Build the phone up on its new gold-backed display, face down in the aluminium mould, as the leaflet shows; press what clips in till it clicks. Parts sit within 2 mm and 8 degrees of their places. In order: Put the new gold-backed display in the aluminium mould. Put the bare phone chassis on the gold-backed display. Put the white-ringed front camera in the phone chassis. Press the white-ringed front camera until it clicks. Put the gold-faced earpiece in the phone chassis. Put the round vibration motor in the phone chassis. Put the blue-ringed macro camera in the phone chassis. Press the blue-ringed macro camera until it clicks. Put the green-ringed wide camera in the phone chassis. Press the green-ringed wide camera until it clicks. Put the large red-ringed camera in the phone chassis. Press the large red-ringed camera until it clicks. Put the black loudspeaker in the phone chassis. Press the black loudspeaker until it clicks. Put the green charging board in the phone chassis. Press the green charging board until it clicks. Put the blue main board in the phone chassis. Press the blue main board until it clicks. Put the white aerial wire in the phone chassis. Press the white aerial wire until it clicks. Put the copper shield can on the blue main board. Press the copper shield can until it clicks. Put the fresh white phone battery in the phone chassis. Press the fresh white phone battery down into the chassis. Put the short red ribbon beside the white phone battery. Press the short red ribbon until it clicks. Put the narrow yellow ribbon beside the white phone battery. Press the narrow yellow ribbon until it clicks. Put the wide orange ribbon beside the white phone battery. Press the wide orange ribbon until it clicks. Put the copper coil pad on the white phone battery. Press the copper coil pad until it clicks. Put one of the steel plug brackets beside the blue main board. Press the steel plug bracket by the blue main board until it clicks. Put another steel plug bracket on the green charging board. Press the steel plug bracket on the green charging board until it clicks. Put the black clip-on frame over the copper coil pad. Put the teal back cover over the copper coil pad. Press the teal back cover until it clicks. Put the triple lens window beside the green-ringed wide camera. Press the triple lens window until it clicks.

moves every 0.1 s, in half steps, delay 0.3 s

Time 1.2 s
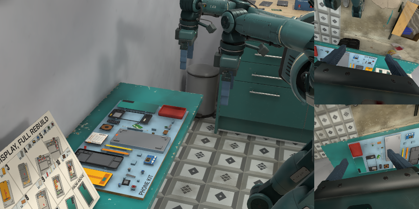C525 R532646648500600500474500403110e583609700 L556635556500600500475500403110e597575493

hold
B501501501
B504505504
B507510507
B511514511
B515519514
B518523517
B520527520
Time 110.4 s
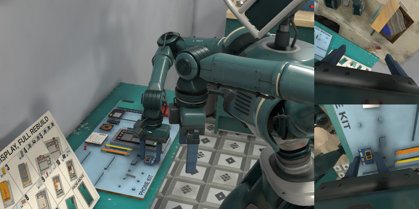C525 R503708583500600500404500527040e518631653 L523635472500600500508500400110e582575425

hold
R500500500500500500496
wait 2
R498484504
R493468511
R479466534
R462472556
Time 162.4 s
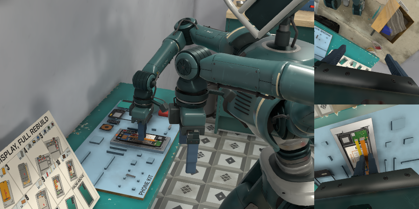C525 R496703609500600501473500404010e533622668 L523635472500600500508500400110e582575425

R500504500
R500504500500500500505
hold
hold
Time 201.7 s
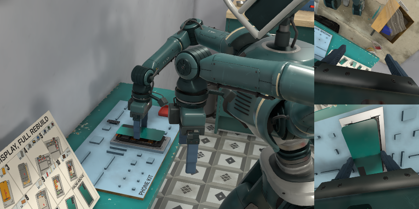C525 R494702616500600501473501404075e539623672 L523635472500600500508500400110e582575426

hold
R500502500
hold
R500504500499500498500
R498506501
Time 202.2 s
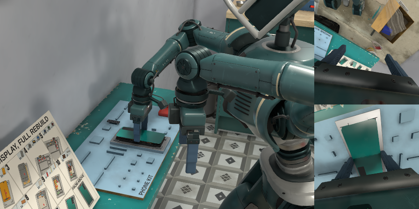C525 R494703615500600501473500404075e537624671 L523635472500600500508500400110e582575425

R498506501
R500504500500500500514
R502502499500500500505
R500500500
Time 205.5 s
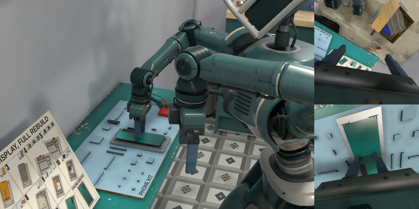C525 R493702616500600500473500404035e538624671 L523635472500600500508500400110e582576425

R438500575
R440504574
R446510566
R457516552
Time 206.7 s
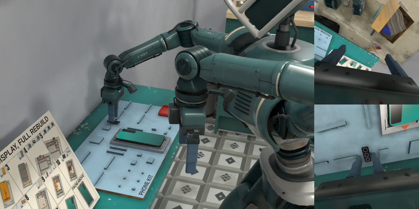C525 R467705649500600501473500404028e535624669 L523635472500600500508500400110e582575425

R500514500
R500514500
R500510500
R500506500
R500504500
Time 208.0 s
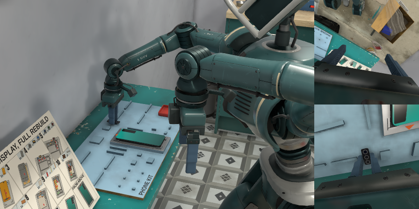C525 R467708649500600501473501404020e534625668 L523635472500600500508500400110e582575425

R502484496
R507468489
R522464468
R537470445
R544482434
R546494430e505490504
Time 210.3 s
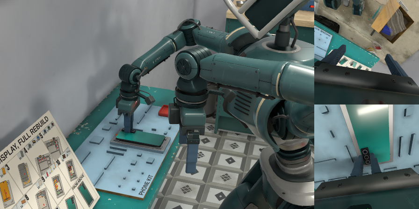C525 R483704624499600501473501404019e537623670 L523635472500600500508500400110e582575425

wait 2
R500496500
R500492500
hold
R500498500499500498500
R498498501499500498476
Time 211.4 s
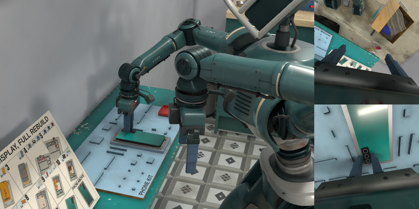C525 R483703625500600501473500404024e537623670 L523635472500600500508500400110e582575425

hold
hold
R500502500
R500506500
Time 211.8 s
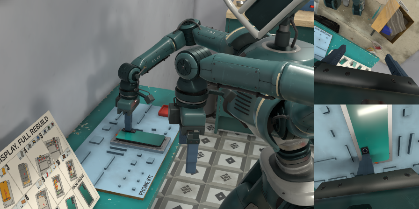C525 R483703624500600501473500404000e536623670 L523635472500600500508500400110e582575425

R500508500
R500508500
R500508500
hold
hold
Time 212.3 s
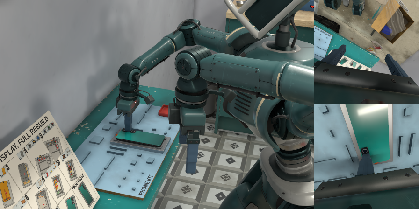C525 R483704624500600501473500404000e536623670 L523635472500600500508500400110e582575425

R500486504
R498462508500500500540
R494432518500500500540
R491416527500500500540
R490416530500500500540
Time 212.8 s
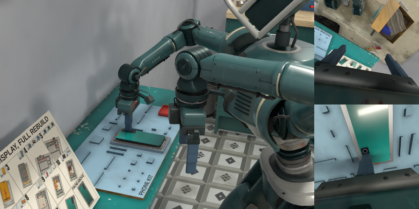C525 R483703625500600501473501404000e537623670 L523635472500600500508500400110e582575425

R491428527500500500540
R494446520500500500536
R497464514
R497482507
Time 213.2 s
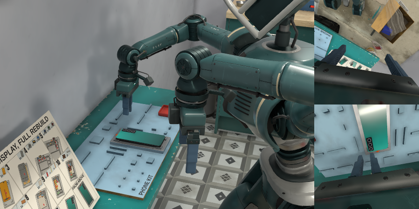C525 R481686630500600500473500404024e541619673 L523635472500600500508500400110e582575425

hold
hold
hold
hold
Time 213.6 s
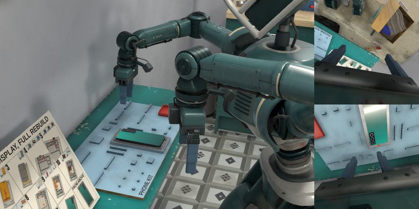C525 R480678633500600500473500404060e543617674 L523635472500600500508500400110e582575425

hold
hold
hold
hold
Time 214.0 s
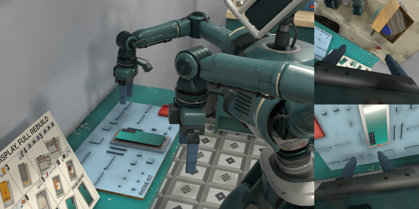C525 R480678633500600500473500404060e543617674 L523635472500600500508500400110e582575425

hold
hold
hold
hold
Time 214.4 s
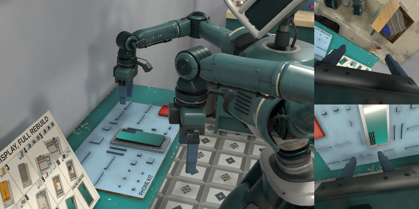C525 R480678633500600500473500404060e543617674 L523635472500600500508500400110e582575425

done
